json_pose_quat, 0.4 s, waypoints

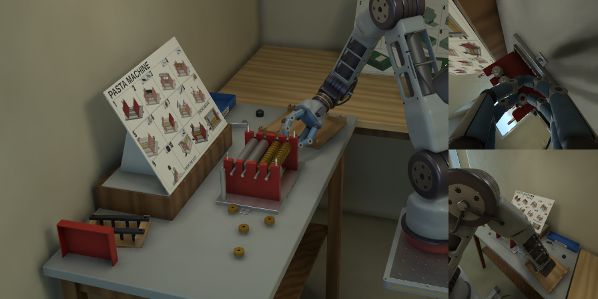R 749 -102 67, 40 83 -38, -58 -9 -81, 0, tips 18 -3 146, 18 6 146, -18 14 146, -18 -16 146. Base. Camera 256 1614 976, 33 -82 -46, -94 -35 -5
{"arm": {"position": [0.749, -0.102, 0.067], "rotation": [0.556, -0.740, 0.380, 0.014], "gripper": 0.000, "thumb": [0.018, -0.003, 0.146], "index": [0.018, 0.006, 0.146], "middle": [-0.018, 0.014, 0.146], "ring": [-0.018, -0.016, 0.146]}, "base": [0.000, 0.000, 0.000]}

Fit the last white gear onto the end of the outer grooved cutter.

{"arm": {"position": [0.741, -0.099, 0.072], "rotation": [0.585, -0.714, 0.384, 0.024], "thumb": [0.019, 0.016, 0.134], "index": [0.018, -0.023, 0.127], "middle": [-0.018, -0.017, 0.129], "ring": [-0.018, 0.014, 0.130]}}
